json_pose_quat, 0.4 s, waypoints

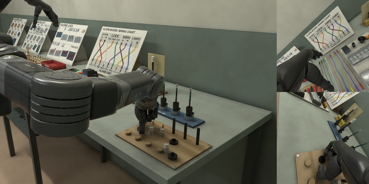R 407 -376 808, 0 0 -100, 68 73 0, 22, tips 16 21 107, 17 72 107, 6 44 74, -10 40 66, -21 39 60. L 438 361 1104, 0 0 -100, -100 0 0, 96, tips 15 12 123, 21 -106 124, 4 -106 125, -13 -107 122, -28 -104 102. Base. Camera -113 -926 1197, 64 70 -32, 74 -68 0
{"right": {"position": [0.407, -0.376, 0.808], "rotation": [0.001, 0.368, 0.930, 0.001], "gripper": 0.022, "thumb": [0.016, 0.021, 0.107], "index": [0.017, 0.072, 0.107], "middle": [0.006, 0.044, 0.074], "ring": [-0.010, 0.040, 0.066], "little": [-0.021, 0.039, 0.060]}, "left": {"position": [0.438, 0.361, 1.104], "rotation": [0.000, 0.707, -0.707, -0.001], "gripper": 0.096, "thumb": [0.015, 0.012, 0.123], "index": [0.021, -0.106, 0.124], "middle": [0.004, -0.106, 0.125], "ring": [-0.013, -0.107, 0.122], "little": [-0.028, -0.104, 0.102]}, "base": [0.000, 0.000, 0.000]}

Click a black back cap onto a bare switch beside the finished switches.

{"right": {"position": [0.406, -0.377, 0.800], "rotation": [0.000, 0.368, 0.930, 0.001], "gripper": 0.021, "thumb": [0.017, 0.021, 0.107], "ring": [-0.010, 0.040, 0.067]}, "left": {"rotation": [0.001, 0.707, -0.707, -0.001]}}
